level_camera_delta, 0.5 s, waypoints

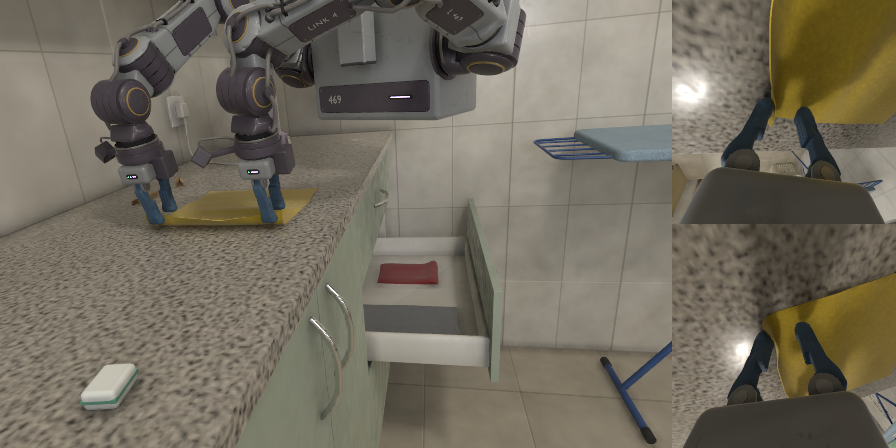R -304 187 682, 4 98 19, 20 -20 96, 25. L -115 188 643, 4 98 20, 21 -20 96, 25. Base. Camera 1115, -3 33 94, 100 9 0

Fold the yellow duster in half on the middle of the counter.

R493471465492501502517 L491471461491501502517 B500500500
